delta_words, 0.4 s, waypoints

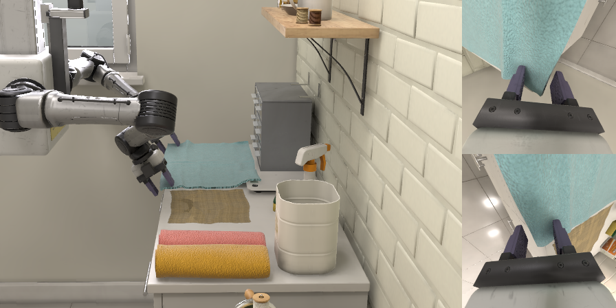R -201 660 1853, 53 85 1, 85 -53 3, 47. L -217 659 2292, 53 85 2, -85 53 -3, 47. Base. Camera 1481, 0 29 96, 100 -1 0

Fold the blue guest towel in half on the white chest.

R right 6 up 2 tipright 3 close 8 L right 7 up 2 away 1 tipright 2 close 8 B500500500
